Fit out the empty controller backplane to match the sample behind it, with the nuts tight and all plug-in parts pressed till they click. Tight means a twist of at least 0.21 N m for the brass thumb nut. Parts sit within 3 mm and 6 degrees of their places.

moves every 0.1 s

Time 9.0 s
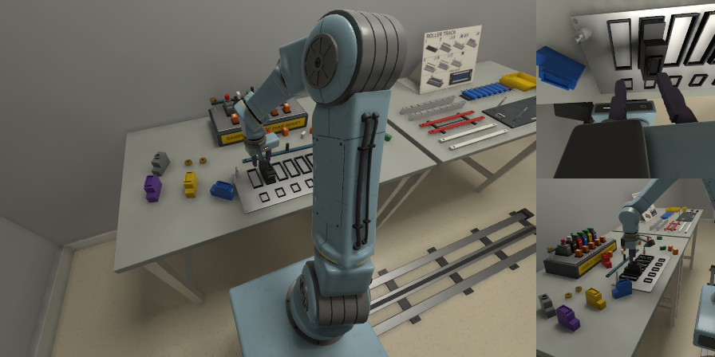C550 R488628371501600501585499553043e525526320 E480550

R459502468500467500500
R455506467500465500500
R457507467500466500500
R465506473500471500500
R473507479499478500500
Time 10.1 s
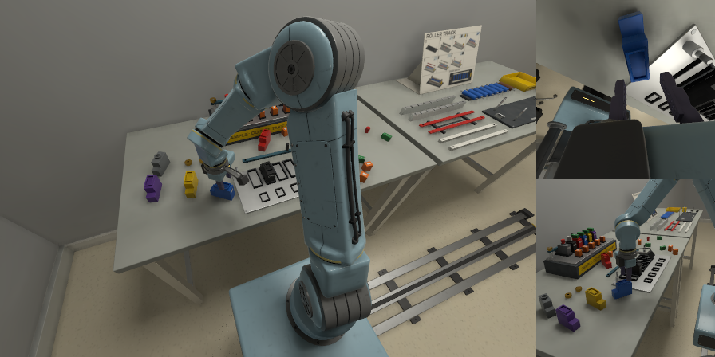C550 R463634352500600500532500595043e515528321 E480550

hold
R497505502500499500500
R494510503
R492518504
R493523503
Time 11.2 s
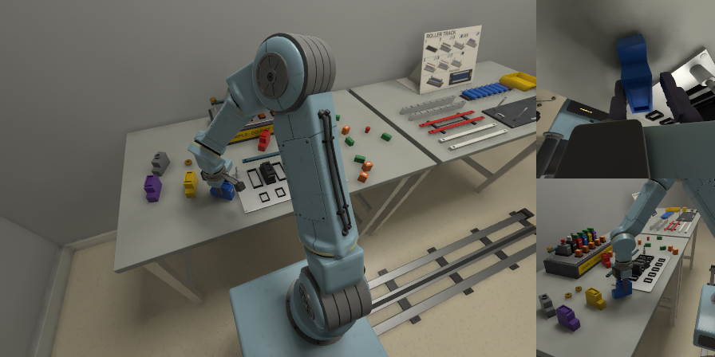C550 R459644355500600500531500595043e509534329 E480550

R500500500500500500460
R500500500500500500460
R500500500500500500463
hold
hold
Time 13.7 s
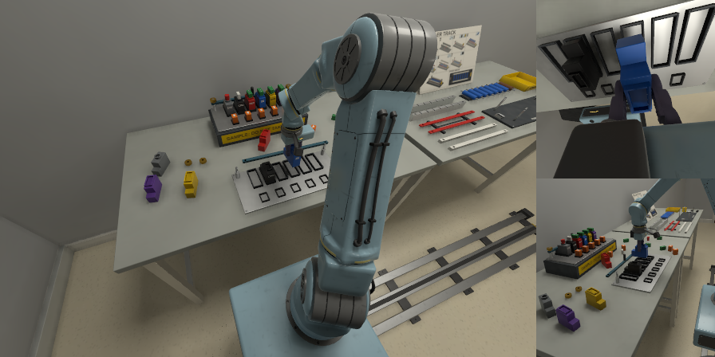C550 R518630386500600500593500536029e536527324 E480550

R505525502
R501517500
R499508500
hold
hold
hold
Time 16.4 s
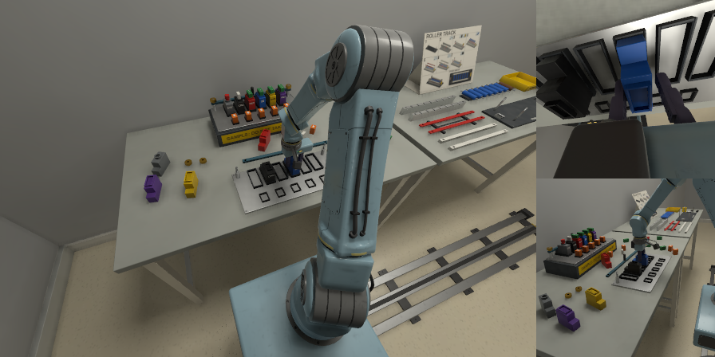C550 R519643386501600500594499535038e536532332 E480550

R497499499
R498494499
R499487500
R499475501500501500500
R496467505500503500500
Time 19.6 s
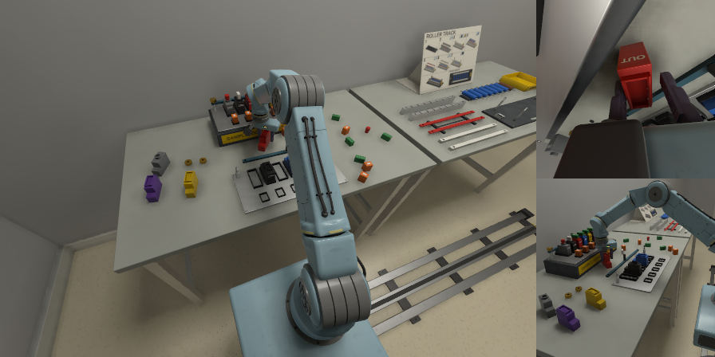C550 R492645428500600500595500468043e516560357 E480550

R500500500500500500460
R500500500500500500460
R500500500500500500464
hold
hold
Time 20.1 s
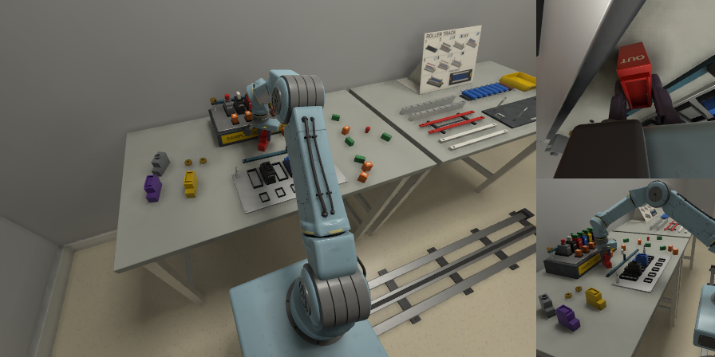C550 R492645428500600500595500468029e516560357 E480550

hold
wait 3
R500495498500502500500
R502489496500506500500
R505482490500516500500
R508480484500526500500
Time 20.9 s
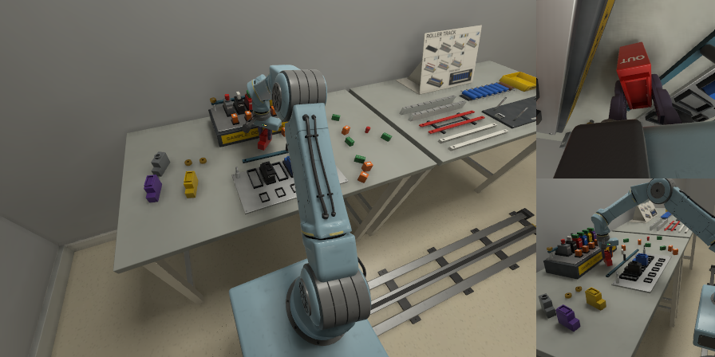C550 R493641426500600500590500457029e516556354 E480550

R511479477500535500500
R513480474500542500500e501472475
R514482473500545500500
R514484472500545501500
R513484472500544501500
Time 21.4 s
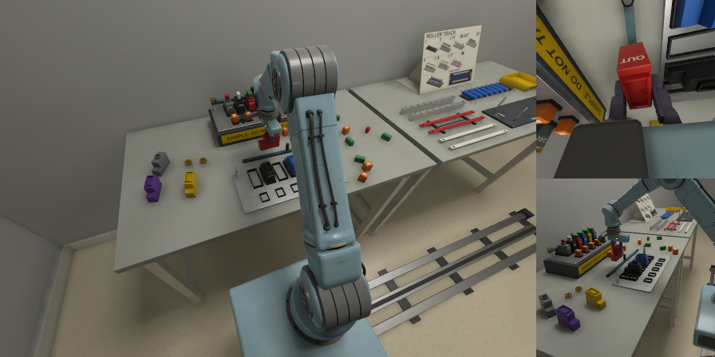C550 R500630410500600501527501404029e515541341 E480550

R514483472499545501500
R514483473499544500500
R514484473500545500500
R514484473500544500500
R514485473500544501500
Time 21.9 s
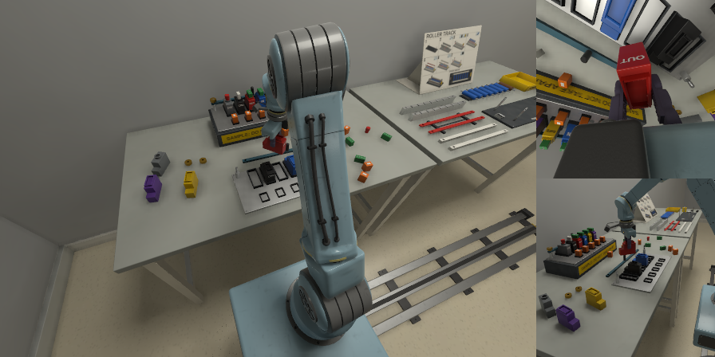C550 R507622397501600500454501411029e513531326 E480550

R514488472500544501500
R514495473500544500500
R511510479500536500500
R507525485500525500500
R504534492500513500500
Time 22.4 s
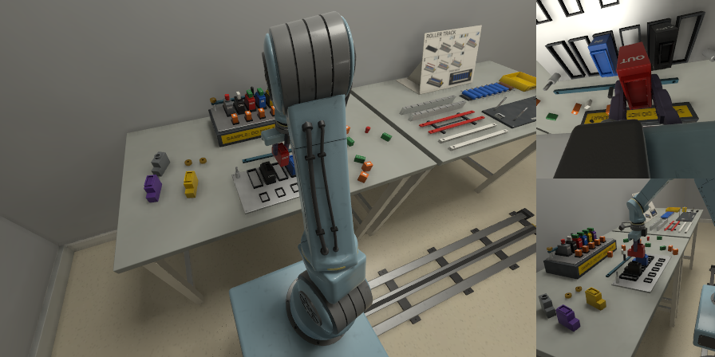C550 R514626384501600500407501464029e511527317 E480550

R502534497
R501527500
R500518500500500500500
R499508500
hold
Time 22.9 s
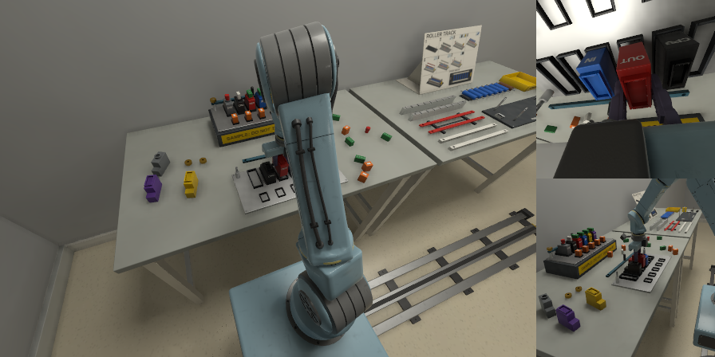C550 R514637384501600500406501465029e508530324 E480550

R500500500
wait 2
R500503501499501501500e504501505
R500507502498501501500
R501509502
R500509501
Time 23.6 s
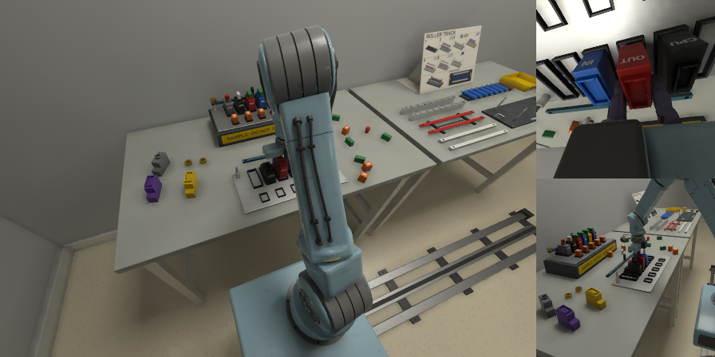C550 R514640384500600498406499466029e509532326 E480550

R500508500
R500508500
R500509500
R500508500
R500507500
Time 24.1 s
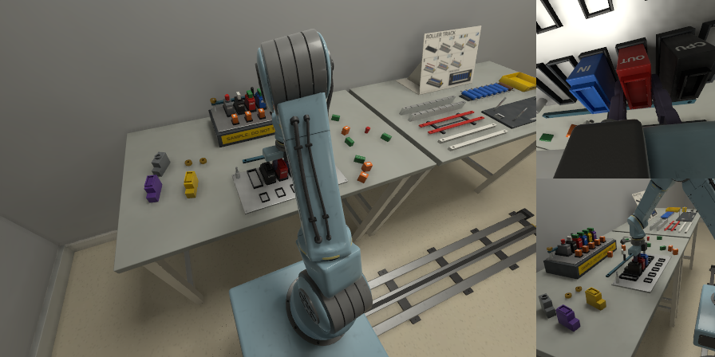C550 R514643385500600498406499466029e508534329 E480550

hold
hold
R500503500
R500501500500500500510
R500500500501500500509
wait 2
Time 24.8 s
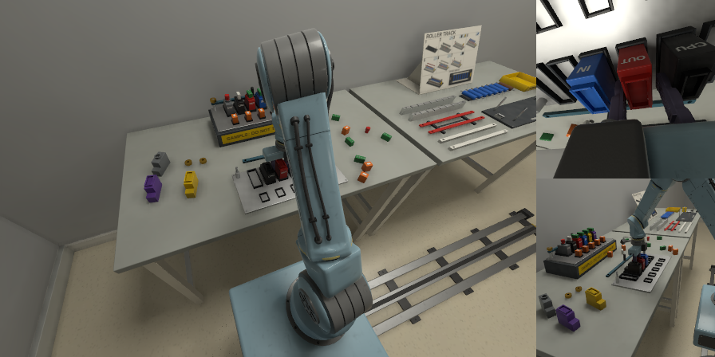C550 R514643385500600499406500466038e508533328 E480550

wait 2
R502500500
R504499501
R503493501
R501486500
R499473500500499500500
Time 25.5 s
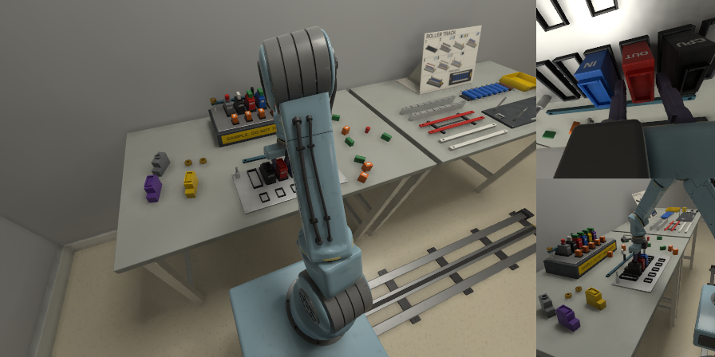C550 R515640385500600499406500466038e509532327 E480550

R494465500499497500500
R478469500498487499500
R461480501497476498505
R447492501497468498500
R443499501497465497500
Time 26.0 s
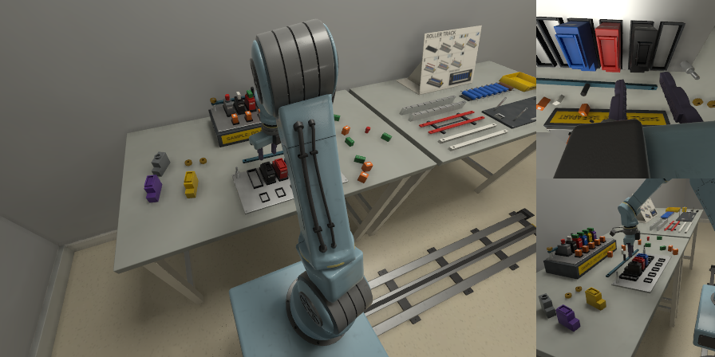C550 R500627385502600496421499438043e506529320 E480550

R441503501497464496500
R439503502498463496500
R441502502498464497500e478514508
R441502502499464496500e478515508
R441502502500464496500
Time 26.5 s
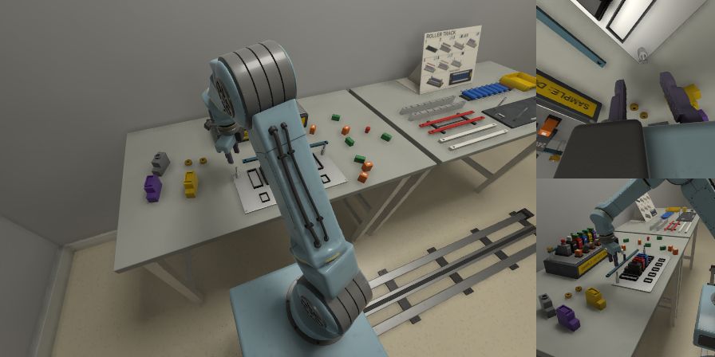C550 R468628386512599497479500402043e493536324 E480550

R439502501500463496500
R439502502500463496500
R439502503501463496500
R441502503502464496500
R440502503503464496500
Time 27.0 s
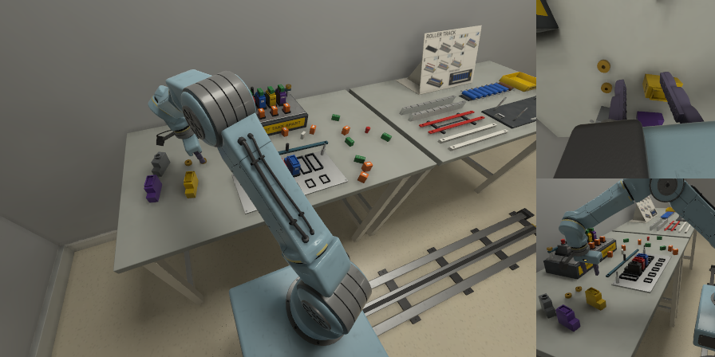C550 R435629387518598509547499412043e477548327 E480550

R439502503503464497500
R440501503504464498500
R440501503504464498500
R440502503504465498500
R448503503504470499500
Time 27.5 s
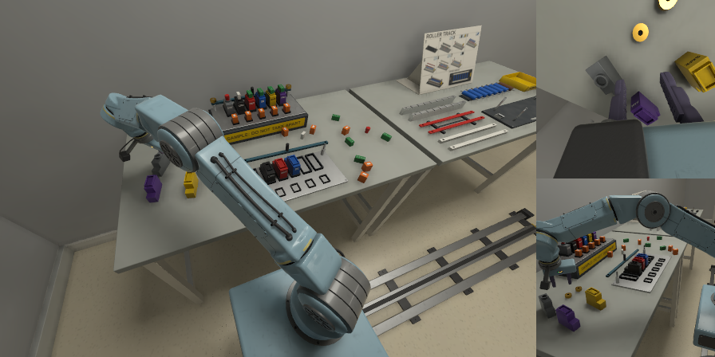C550 R403630389511596525592500460043e462566328 E480550

R459504502504475500500
R473506501503484500500
R485508502501491500500
R494505501
hold
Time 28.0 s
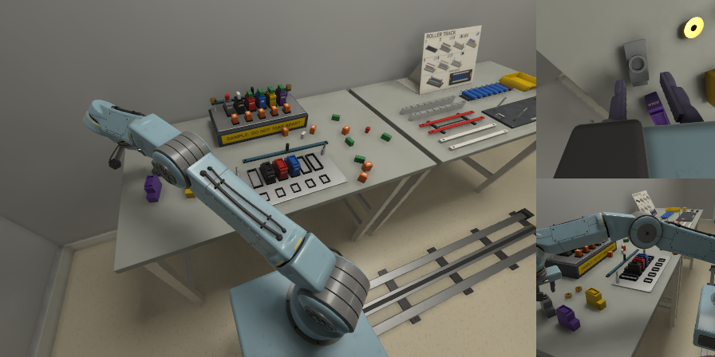C550 R390633390504595530599500486043e455578329 E480550

hold
hold
hold
R501503501
R501508501
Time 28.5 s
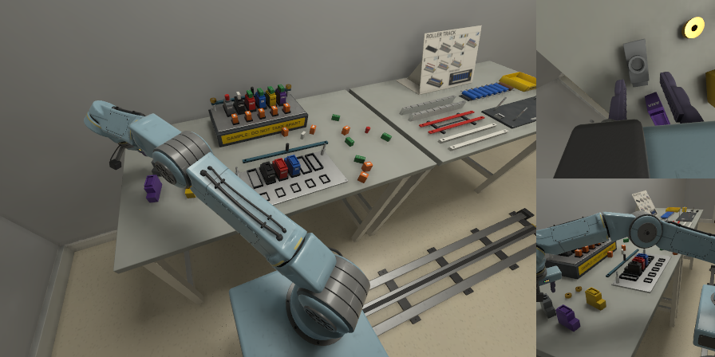C550 R390634390504595530599500486043e455578329 E480550

R501514503
R501518504501501499500
R502520506
R501519506500500500500
R502515505
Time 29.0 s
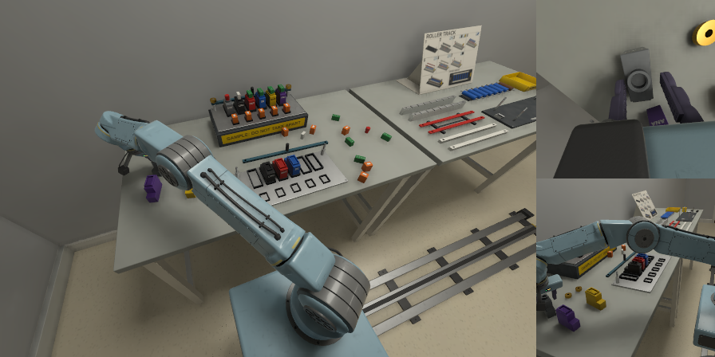C550 R390643392505595531599500485043e454582330 E480550

R503509502
R502503501
hold
R500500500500500500460
R500500500500500500460
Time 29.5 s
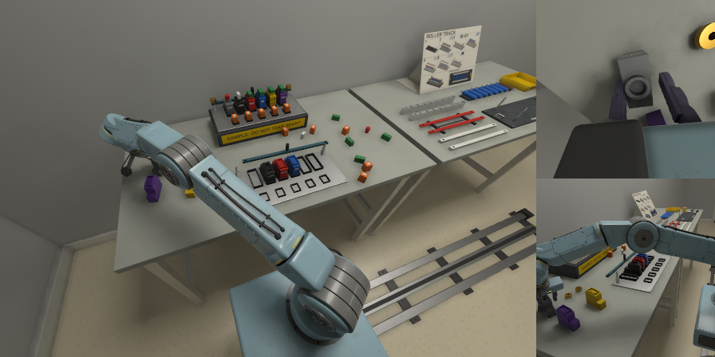C550 R391645393505595531599500485038e455582331 E480550

R500500500500500500460
R500500500500500500468
R500500500
hold
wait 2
R500494500
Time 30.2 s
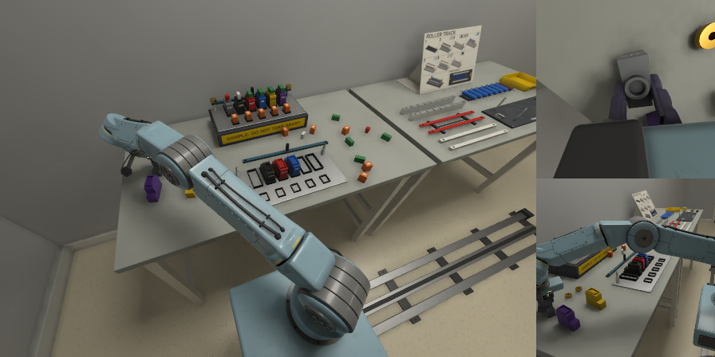C550 R391645393505595531599500485029e455582331 E480550

R500485500
R502472500500501500500
R505462499500504500500
R517462497500512500500
R531467495500522500500
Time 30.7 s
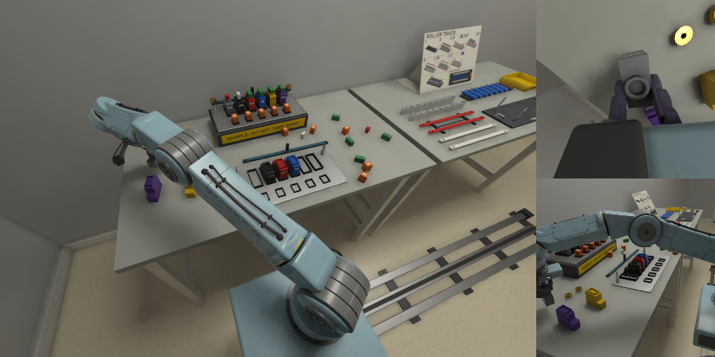C550 R394630392507595530597500477029e457575329 E480550

R547480493500534500500e521459493
R557492491500542500500
R562498490500545500500
R561499489499545500500
R562500489499546500500
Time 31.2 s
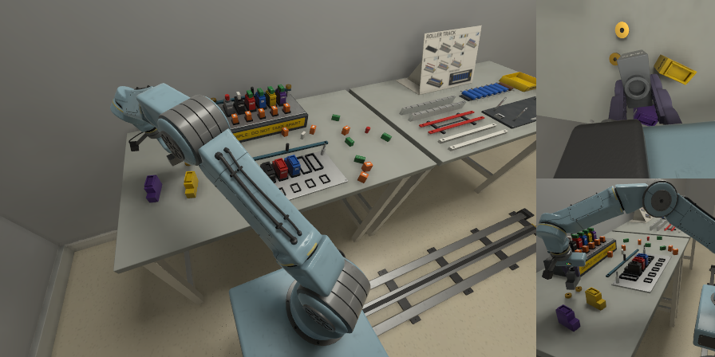C550 R423624388525595518556501417029e469555325 E480550

R561500489499545500500
R561500488499546500500
R560500489499546500500
R560501489500547500500
R559500489500546500500
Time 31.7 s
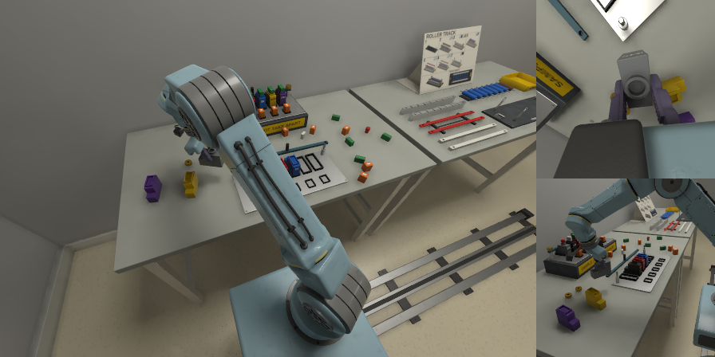C550 R455624382530595493476501403029e481543322 E480550

R559500489499546501500
R558500490499545501500
R554504490500542500500
R547509491500537500500e522491502
R534519494500527500500
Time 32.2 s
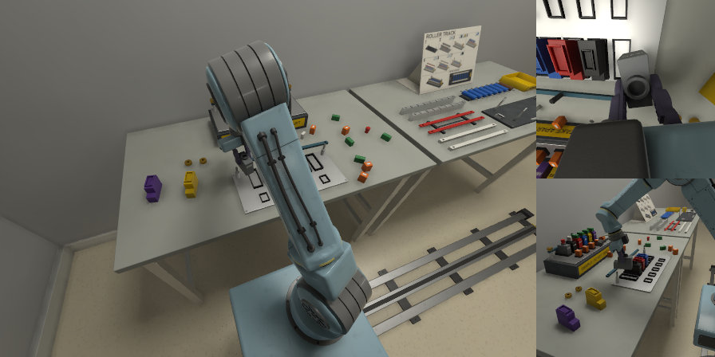C550 R485626376516595474413500450029e494535322 E480550

R522526497500517500500
R511525498500509500500
R504517500
R501508500
R500502500500500500500
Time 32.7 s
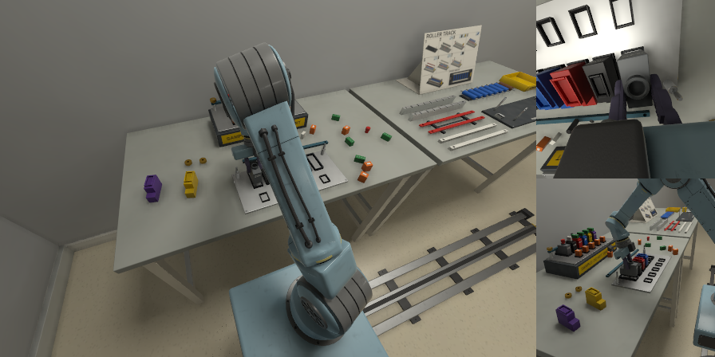C550 R491636375511595471406500465029e494537326 E480550

hold
hold
hold
R499503501499500500500
R499506501
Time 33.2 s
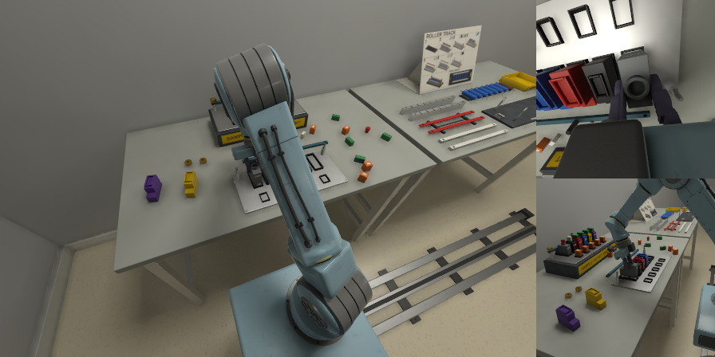C550 R491637375511595470406500466029e494538326 E480550

R499508501
R500508500
R500509500
R500509500
R500509500
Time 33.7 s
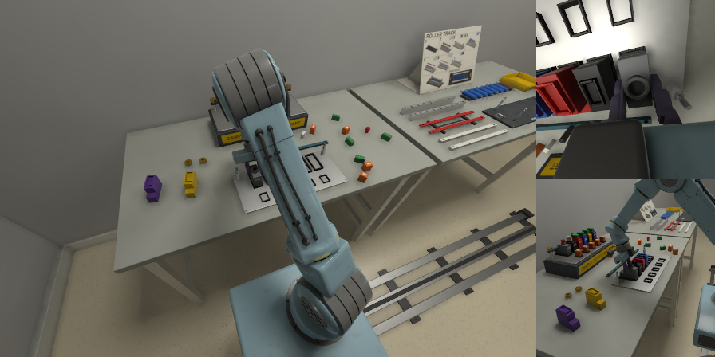C550 R491642375511595470406500466029e492540329 E480550

R500508500
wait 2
R500503500
R501501500501500500510
R501500500501500500509
hold
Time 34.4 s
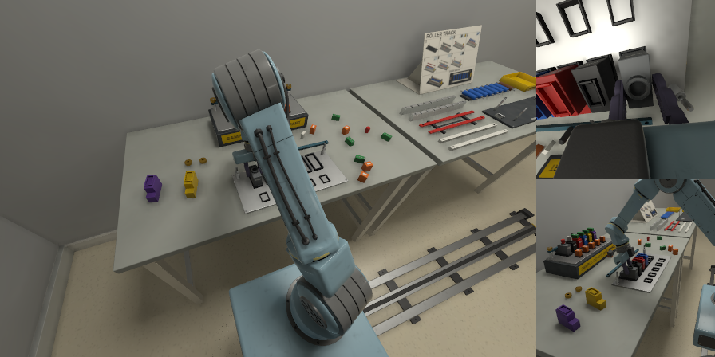C550 R491642375511595470406500466038e492540329 E480550

R500500500500500500500
hold
hold
hold
R501500501
R503499501
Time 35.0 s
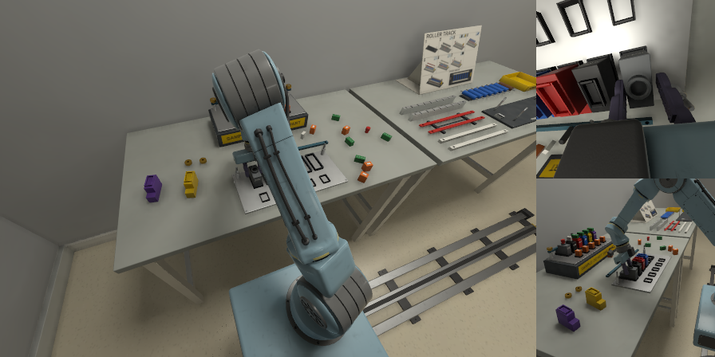C550 R491642376511595470406500466038e492541329 E480550

R503494501
R501486500
R499475500500498500500
R495467499501494500500
R485473497502480501500
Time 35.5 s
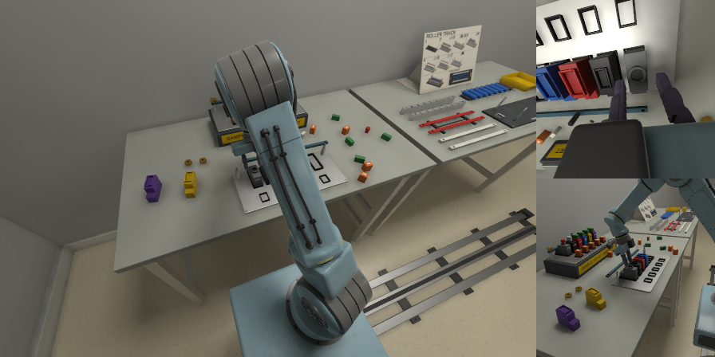C550 R490631376513595472409500458038e494536325 E480550

R474486495503466502505
R468495494504459502500
R467499493503457503500
R466500494502457504500
R465500494502457504500
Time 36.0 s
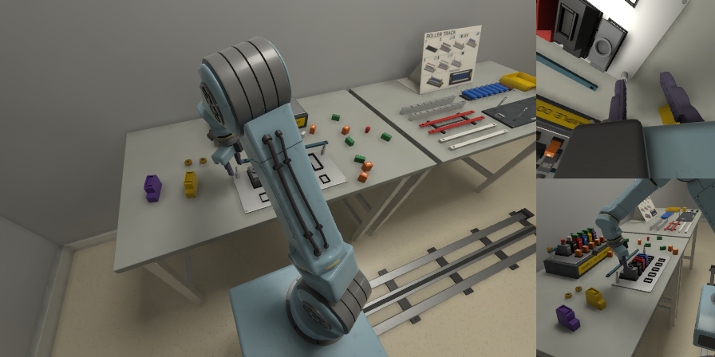C550 R473628372521597492464500407043e492533316 E480550

R465500493502457505500e501496494
R464500493501456505500
R465500494500457505500
R464500493499457505500
R465500492498457504500
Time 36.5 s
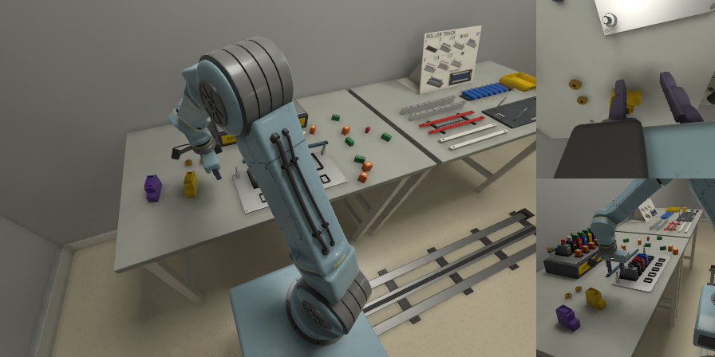C550 R456629369513599505537500407043e492532314 E480550

R465500492497458504500
R465500492497458503500
R466500492497457503500
R465500491496457502500
R466501491495458502500
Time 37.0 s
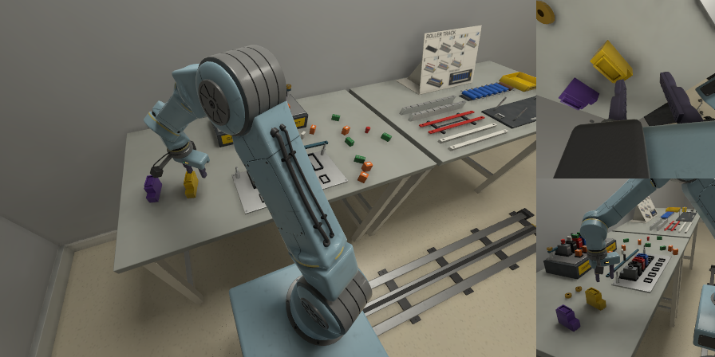C550 R435629364502600504595500470043e490535319 E480550

R470505492496463501500
R475509493497469500500
R485511495498481500500
R494511498499492500500
R499507500
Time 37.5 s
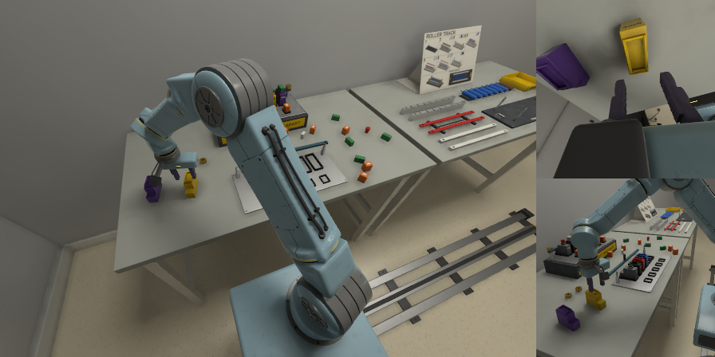C550 R426633361500600500600500509043e486540324 E480550

R499503500
hold
hold
hold
R501505504
R502511507
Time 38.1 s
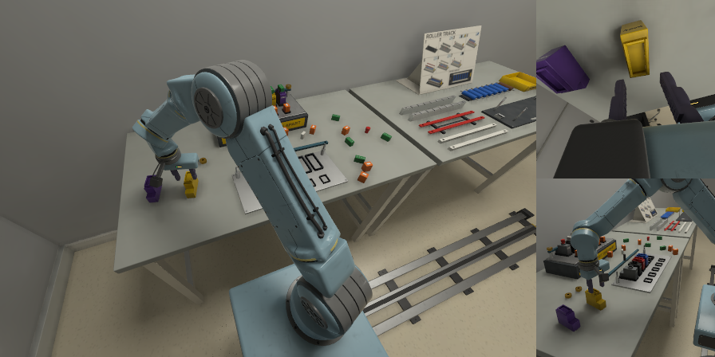C550 R426635363500600500600500508043e486541325 E480550

R501519509e499510513
R500524508e497513514
R501522507e496511510
R502515503e497506506
R502507501e499502503
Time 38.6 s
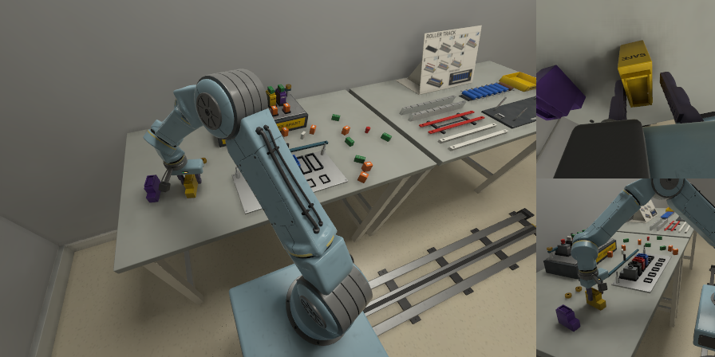C550 R427645366500600500600500508043e484547331 E480550

hold
R500500500
R500499500500500500460
R500500500500500501460
R500500500500500501460
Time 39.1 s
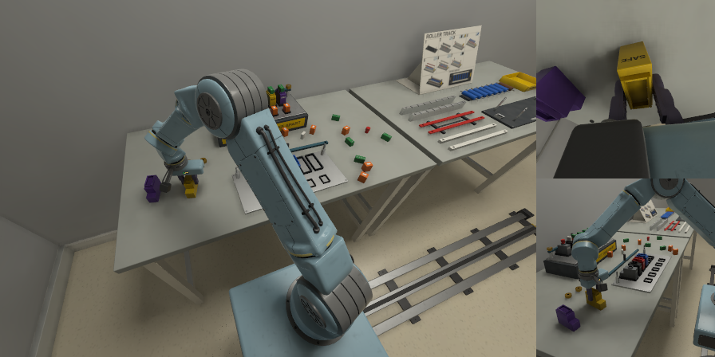C550 R427645366499600500600501508030e484547331 E480550

hold
hold
hold
hold
hold
R500494500
